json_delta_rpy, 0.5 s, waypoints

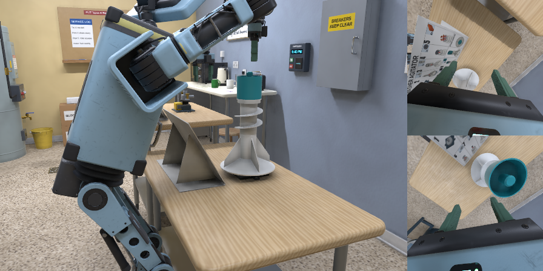R 477 -49 496, 1 0 -100, 52 85 1, 68. L 420 353 401, 0 0 -100, 95 31 0, 80. Base. Camera -125 -1123 494, 34 91 -24, 94 -35 -1

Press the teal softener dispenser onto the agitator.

{"right": {"position": {"x": -32.5, "y": -92.3, "z": -2.2}, "rotation": {"roll": -0.3, "pitch": 0.6, "yaw": 0.0}, "grip": 0.70}, "left": {"position": {"x": 0.2, "y": -0.2, "z": -0.4}}, "base": {"forward": -0.1, "left": 0.0, "turn_left": 0.0}}
